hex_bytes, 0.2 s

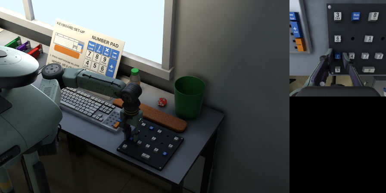R -45 1334 1288, 0 100 0, 86 0 -52, 27. Base. Camera 2169, 1 65 76, 100 -1 0

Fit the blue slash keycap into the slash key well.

800800800800800800E7C800800800
